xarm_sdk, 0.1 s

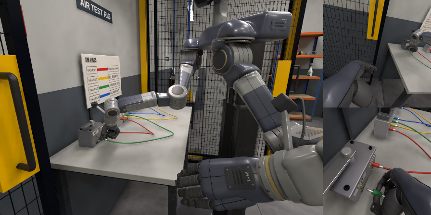R 584 -95 33, 48 5 -87, -35 -91 -24, 1, tips 17 35 106, 19 56 108, 7 45 63, -10 43 56, -22 42 51. L 257 471 191, -9 -71 -69, -99 13 0, 96, tips 15 12 123, 21 -106 124, 4 -106 125, -13 -107 122, -28 -104 102. Base. Camera 403 766 430, -15 -96 -26, -99 15 0
right.set_servo_cartesian([583.7, -94.7, 33.0, -164.4, -24.9, -27.6])
right.set_gripper_position(8)
right.move_thumb(17.4, 34.8, 105.8)
right.move_index(18.9, 56.5, 107.9)
right.move_middle(6.7, 44.9, 62.6)
right.move_ring(-10.0, 43.3, 55.7)
right.move_little(-22.0, 42.2, 50.5)
left.set_servo_cartesian([256.8, 471.2, 191.0, 179.9, -46.0, -97.4])
left.set_gripper_position(850)
left.move_thumb(15.0, 12.0, 123.1)
left.move_index(21.1, -105.7, 124.2)
left.move_middle(4.0, -106.2, 125.3)
left.move_ring(-12.5, -106.9, 121.5)
left.move_little(-28.1, -104.4, 102.2)
base.move(0.0, 0.0, 0.0)

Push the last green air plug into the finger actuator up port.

right.set_servo_cartesian([583.5, -94.7, 33.0, -164.4, -24.9, -27.7])
right.set_gripper_position(0)
right.move_thumb(18.9, 44.1, 101.0)
right.move_index(20.6, 46.3, 102.3)
right.move_middle(6.7, 44.9, 62.5)
right.move_ring(-10.2, 43.6, 55.5)
right.move_little(-21.6, 42.2, 50.4)
left.set_servo_cartesian([256.7, 471.1, 191.1, 179.9, -45.9, -97.4])
base.move(-0.1, 0.1, 0.0)
